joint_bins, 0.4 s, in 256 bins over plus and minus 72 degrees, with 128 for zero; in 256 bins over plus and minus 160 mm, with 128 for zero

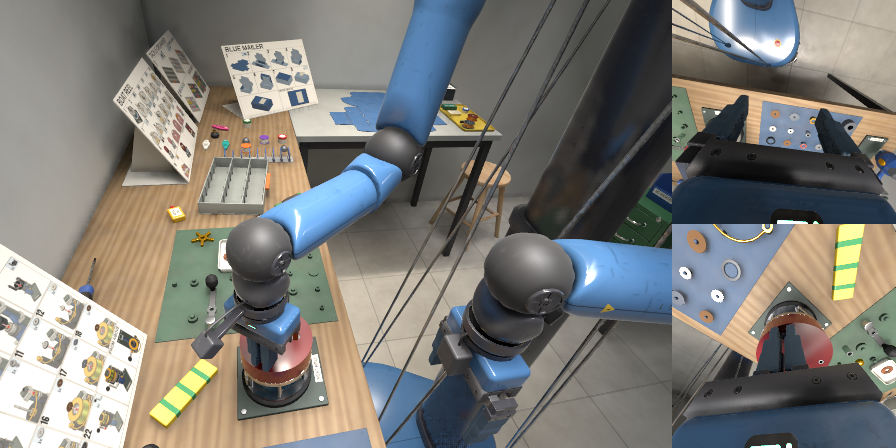R joints -42 12 83 0 -95 170, 403 73 129, 0 0 -100, 79 -62 0, 10. L joints -10 -47 141 0 -94 10, 159 202 192, 0 0 -100, 0 100 0, 94. Torso joints 845. Base. Camera 407 399 645, -22 -76 -61, -97 21 9

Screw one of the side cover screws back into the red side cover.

128 128 128 128 128 128 67 128 128 128 128 128 128 255 128 128 128 128
